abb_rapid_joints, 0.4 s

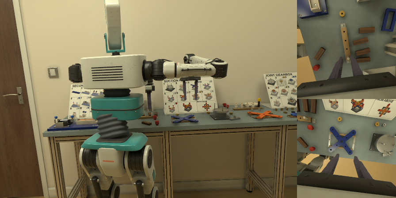R joints 73 80 -61 117 -88 102 -156, 369 -384 169, 0 0 -100, 23 -97 0, 60. L joints 83 -3 -87 72 -97 92 -2, 452 -77 88, 0 1 -100, 98 22 0, 30. Torso joints 373. Base. Camera -1052 -458 434, 95 24 -18, 24 -97 -5
T_ROB_R: MoveAbsJ [72.8,79.7,-61.4,117.0,-87.5,101.9,-156.3], vmax, fine, tool0;
T_ROB_R: g_MoveTo 60.2;
T_ROB_L: MoveAbsJ [83.4,-3.0,-87.2,72.3,-97.1,91.6,-2.2], vmax, fine, tool0;
T_ROB_L: g_MoveTo 29.6;
Set_torso [373.5];
Set_base [0.0,0.0,0.0];

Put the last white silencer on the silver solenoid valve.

T_ROB_R: MoveAbsJ [72.7,79.8,-61.4,116.9,-87.4,101.7,-156.5], vmax, fine, tool0;
T_ROB_L: MoveAbsJ [81.5,-5.8,-88.8,67.6,-99.0,88.8,-4.0], vmax, fine, tool0;
Set_base [0.0,0.1,0.0];
